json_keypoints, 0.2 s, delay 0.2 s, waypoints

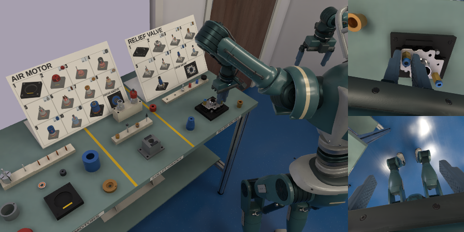R 351 -26 242, 0 0 -100, 0 -100 0, 110. L 342 336 56, 0 0 -100, -43 90 0, 19. Base. Camera -625 709 920, 71 -12 -70, -11 -99 5
{"right": {"points": [351.4, -26.6, 362.2, 351.5, 38.5, 242.2, 351.4, -91.5, 242.1]}, "left": {"points": [342.4, 336.1, 175.9, 334.0, 353.8, 55.9, 350.9, 318.4, 55.9]}, "base": [0.0, 0.0, 0.000]}

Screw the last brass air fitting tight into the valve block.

{"right": {"points": [351.5, -26.6, 362.2, 351.5, 38.5, 242.3, 351.4, -91.5, 242.2]}, "left": {"points": [342.2, 335.9, 176.4, 326.6, 347.9, 56.4, 357.8, 323.9, 56.4]}, "base": [-0.1, -0.3, 0.000]}
